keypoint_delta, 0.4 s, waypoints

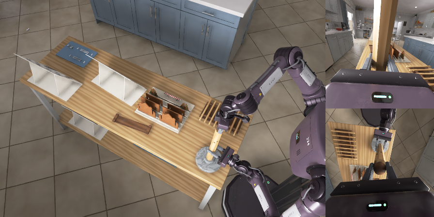R 269 1075 573, -1 100 1, -32 0 -95, 34. L 259 1332 580, -81 0 59, 59 0 81, 38. Base. Camera 2375, -2 84 54, 100 2 0

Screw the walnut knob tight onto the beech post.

R498502500525500467474499528 L500504499494503492506503508
